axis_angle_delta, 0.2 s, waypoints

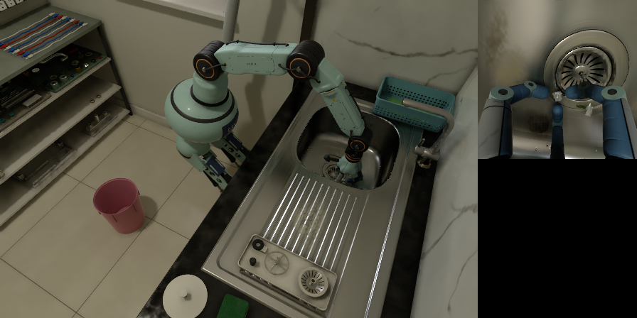R 571 -8 645, 0 0 -100, 32 95 0, 28, tips 0 -22 132, 19 11 132, -18 11 132. Base. Camera 558 -891 1714, -31 56 -77, 88 47 -1

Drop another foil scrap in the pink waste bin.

position: -0.1 0.0 -0.3; rotation: -0.02 1.00 0.02 0.1; gripper: 2.8; thumb: 0.0 0.0 0.0; index: 0.0 0.0 0.0; middle: -0.1 0.0 0.2
base: 0.0 0.0 0.0
